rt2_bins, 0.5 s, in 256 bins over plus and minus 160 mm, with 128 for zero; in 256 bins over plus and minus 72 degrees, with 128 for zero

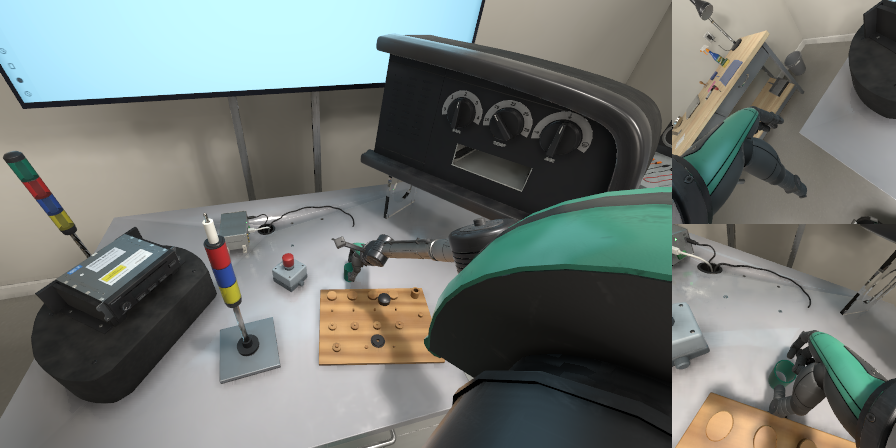R 519 -523 795, 21 23 -95, 72 -69 -1, 29, tips 16 17 107, 16 77 108, 6 43 74, -10 40 66, -22 39 60. L 449 280 1018, -1 0 -100, -82 -57 1, 96, tips 15 12 123, 21 -106 124, 4 -106 125, -13 -107 122, -28 -104 102. Base. Head -42 38. Camera 67 -58 1486, 58 -53 -62, -67 -74 0

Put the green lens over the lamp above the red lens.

0 128 128 128 128 128 128 204 129 135 128 129 123 128 128 128 126 128 128 126 128 128 126 128 128 128 128 128 128 0 128 128 128 128 128 128 128 128 128 128 128 128 128 128 128 128 128 128 128 128
